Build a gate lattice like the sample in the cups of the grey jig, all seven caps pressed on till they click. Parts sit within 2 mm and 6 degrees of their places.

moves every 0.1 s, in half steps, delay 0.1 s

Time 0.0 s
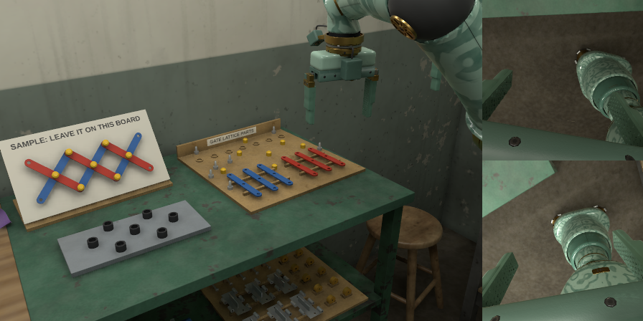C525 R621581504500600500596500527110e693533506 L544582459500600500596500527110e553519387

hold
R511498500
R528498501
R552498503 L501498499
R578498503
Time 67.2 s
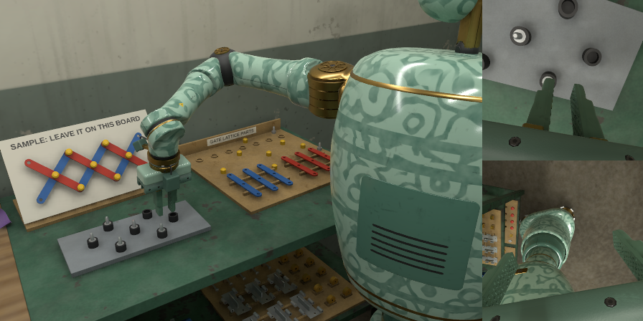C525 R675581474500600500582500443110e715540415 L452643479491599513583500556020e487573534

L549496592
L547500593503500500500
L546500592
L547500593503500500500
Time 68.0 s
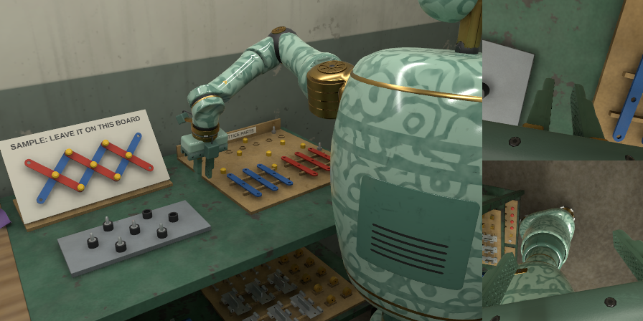C525 R675581474500600500582500443110e715539415 L472642518490598516583500556020e525565556

L546500594
L545500593504500502500
L546500592504500502500
L546498592504500502500
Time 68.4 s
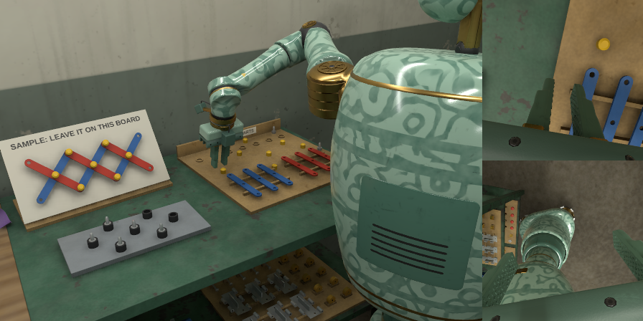C525 R675581474500600500582500443110e715540415 L481642538488598518583500556020e546562558

L546498594504500502500
L547498593504500502500
L547498593504500502500
L547498593503500503500
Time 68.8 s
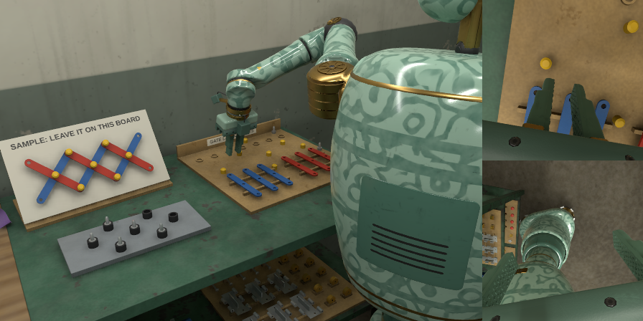C525 R675581474500600500582500443110e715540415 L491642558487597520583499556020e562560556

L547500593503502503500
L547500593504502502500
L546500592
L546498592503500500500
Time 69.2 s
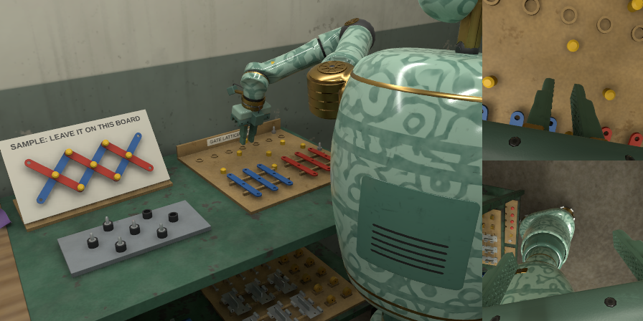C525 R675581474500600500582500443110e715540415 L501642577486597522583500555020e573560553

L547498593
L546498592503500500500
L546498592
L546498592
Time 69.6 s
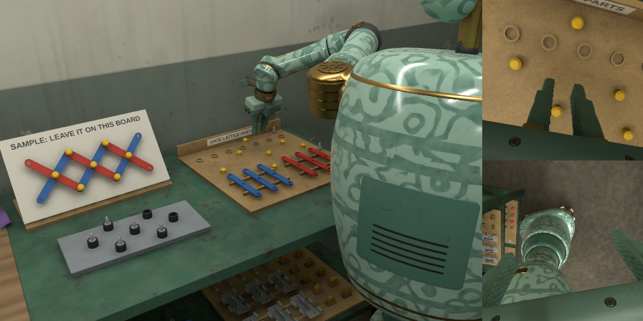C525 R675581474500600500582500443110e715540415 L510642597486596523583499556020e577562551

L545498593501500501500
L545498593
L545500593
L540510589
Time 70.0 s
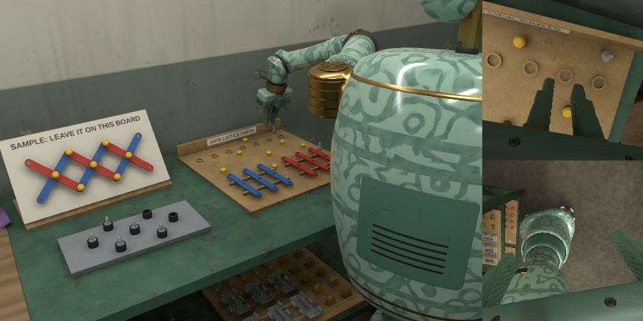C525 R675581474500600500582500443110e715540415 L520642617485596522583500556020e576567553

L532520580
L513536560
L495546535
L490542518
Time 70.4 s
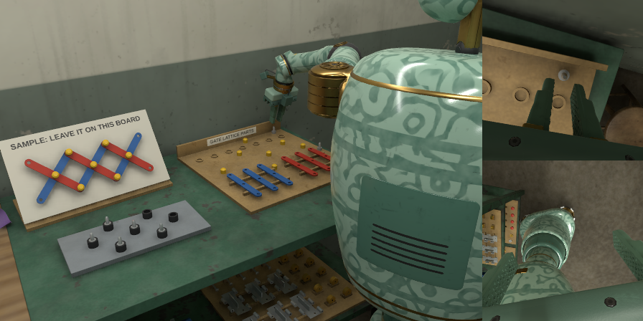C525 R675581475500600500582500443110e715540415 L525647631484596522583501556020e566576556

L493530510
L494522506
L496518504
L497510503
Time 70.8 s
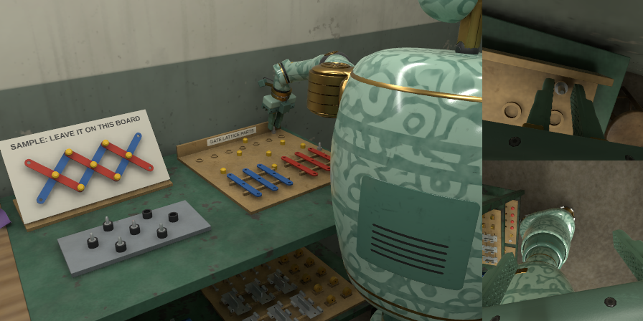C525 R675581474500600500582500443110e715540415 L524654633485596523583500556020e561582557

hold
hold
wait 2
L499500499500500500496
hold
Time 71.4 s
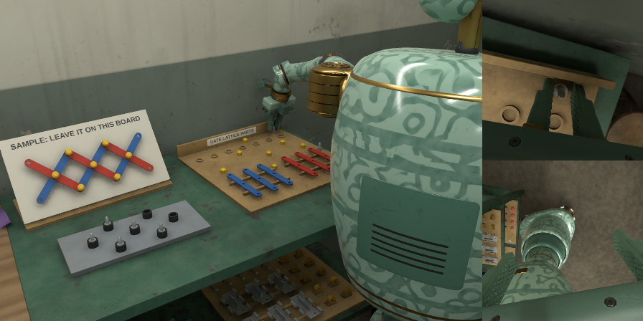C525 R675581474500600500582500443110e715540415 L524655634485596523583500556020e560583557

L499498499500500500496
hold
L500498500500500500497
hold
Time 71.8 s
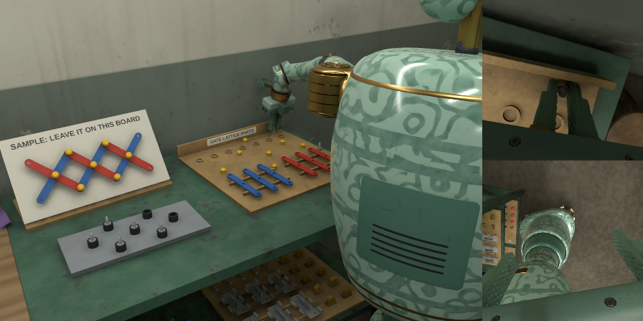C525 R675581474500600500582500443110e715540415 L524655634485596523583500556012e560583557

L499500499500500500497
hold
hold
hold
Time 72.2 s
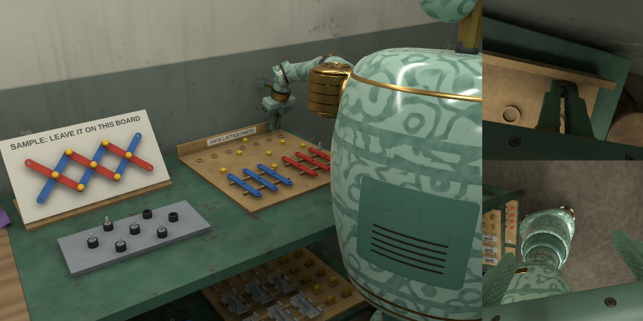C525 R675581474500600500582500443110e715540415 L524655634485596523583500556007e560583557

L503488497
L503476494e516474499
L506456489
L502444479
L487444454
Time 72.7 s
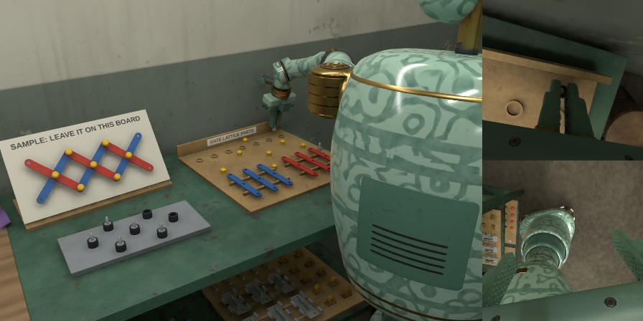C525 R675581475500600500582500443110e715540415 L524650633485596523583500555007e563578557

L468454431500500500500
L451472417
L444488412
L440498411e509470492
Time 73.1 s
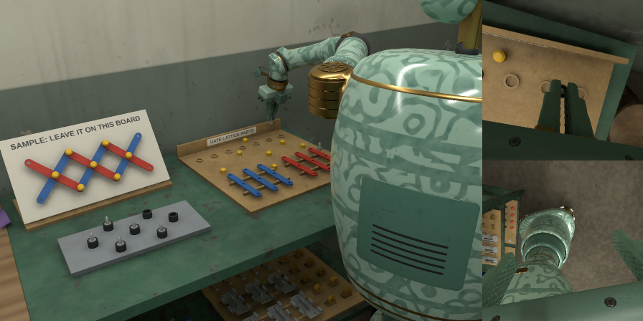C525 R675581474500600500582500443110e715540415 L519641620485596524583499555007e572568554

L441500412
L440498414
L440500411
L440500411
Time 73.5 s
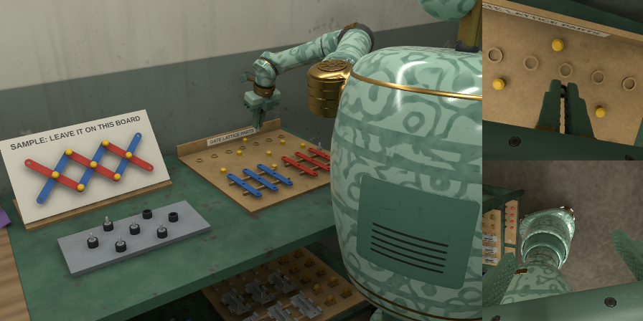C525 R675581474500600500582500443110e715539415 L507641602485596524583499555007e573563553

L438500412
L438500412
L441502412
L441500412e453490512
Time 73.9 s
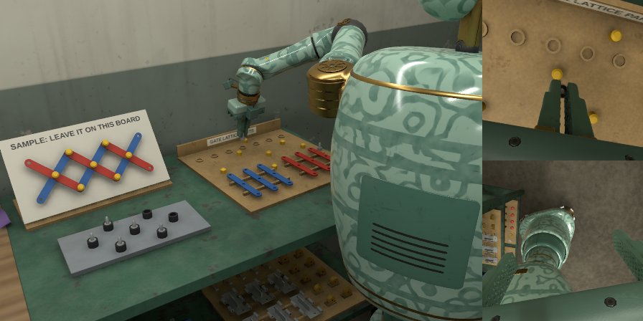C525 R675581474500600500582500443110e715539415 L494641584485596524583499555007e568560555

L441498412
L441500412
L440500414
L440500411
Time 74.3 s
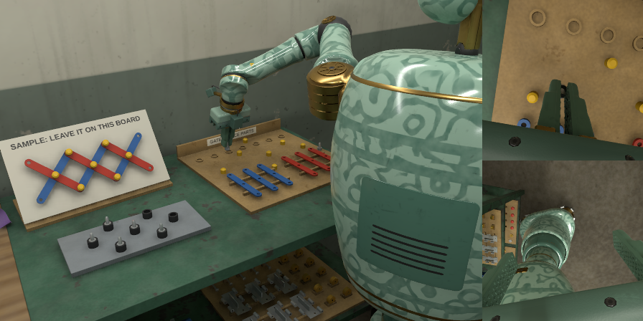C525 R675581475500600500582500443110e715540415 L483641566485596524583499555007e557559557

L441498412
L441498412
L441500412
L441500410
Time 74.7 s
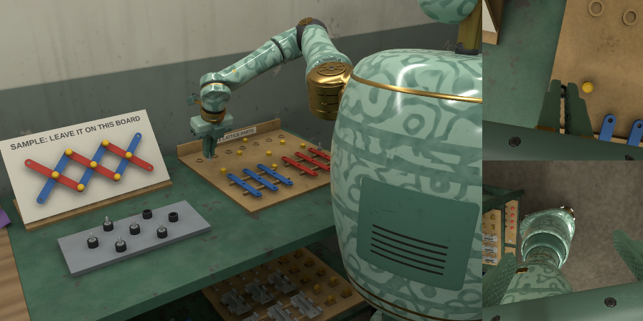C525 R675581474500600500582500443110e715540415 L470641548485596524583499555007e541560558

L441498410
L443498411
L443500411
L441500412
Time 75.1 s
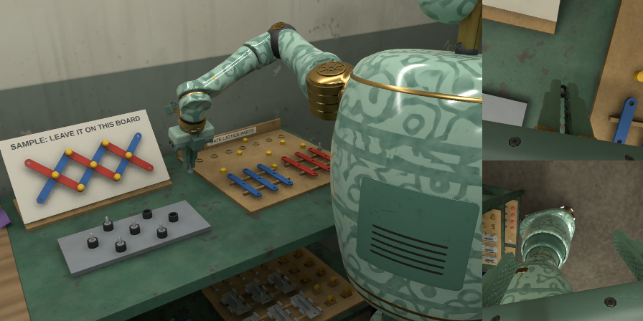C525 R675581474500600500582500443110e715540415 L458641529485596523583499555007e522562555

L443498414
L443498414
L441500415
L444506421
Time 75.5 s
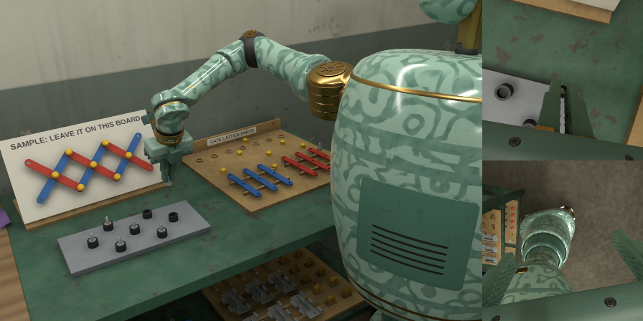C525 R675581474500600500582500443110e715540415 L446641510485596523583499555007e503566547

L451512428
L466524450
L484534477
L496530493
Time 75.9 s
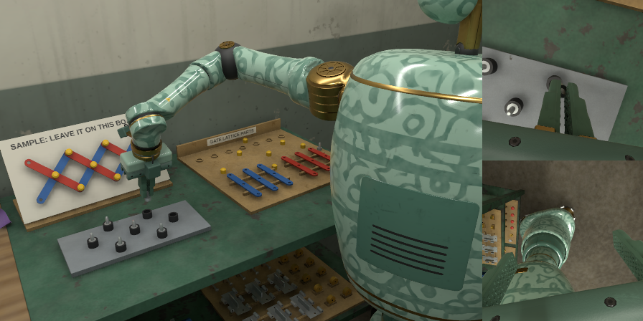C525 R675581474500600500582500443110e715540415 L436643496486596523583499555007e490570536

L500520497
L500512500
L501508501
L500504500
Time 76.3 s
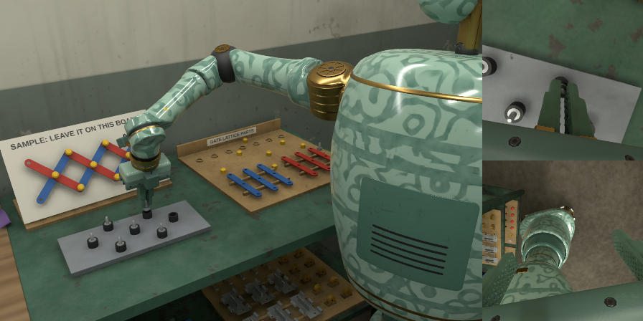C525 R675581474500600500582500443110e715540415 L436649495485596523583499555007e488571534

hold
hold
hold
L499500501
L499502501
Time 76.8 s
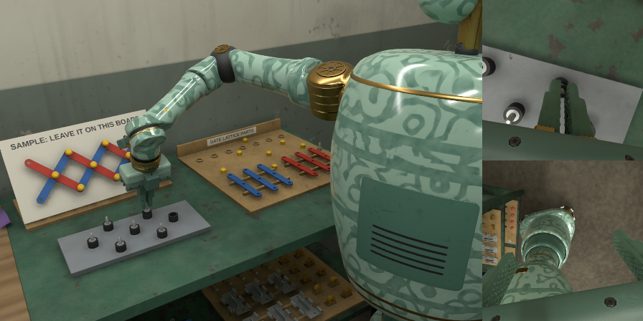C525 R675581474500600500582500443110e715540415 L436649495485596523583500555007e488571534

L499502501
L500502500
L500502500
L500504500
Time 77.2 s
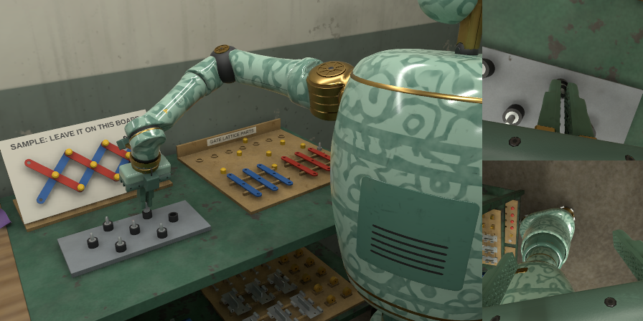C525 R675581474500600500582500443110e715540415 L435650495485596523583500555007e488571534

hold
hold
hold
L500502500
hold
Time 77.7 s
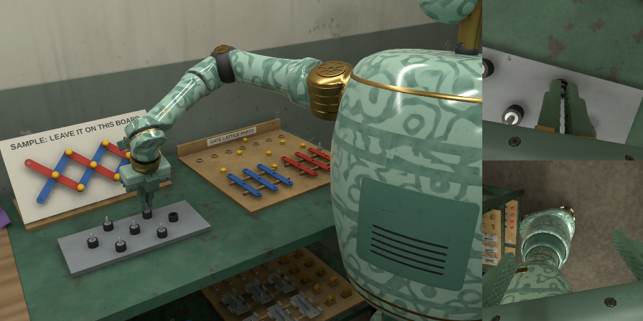C525 R675581474500600500582500443110e715540415 L435650495485596523583500555007e488571534

L500504500
L500506500
L500506500
L500504500
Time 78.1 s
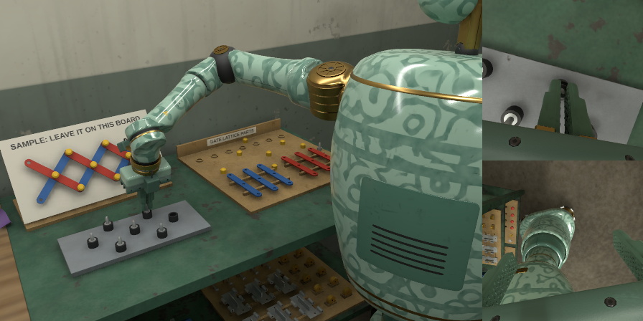C525 R675581474500600500582500443110e715540415 L435651495485596523583500555007e488571534

hold
hold
hold
L500500500500500500513
hold
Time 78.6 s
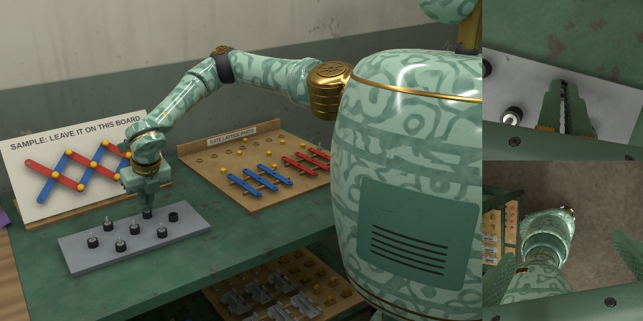C525 R675581474500600500582500443110e715540415 L435652495485596523583500555007e487571534

hold
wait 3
L500488497
L501476499
L510462507
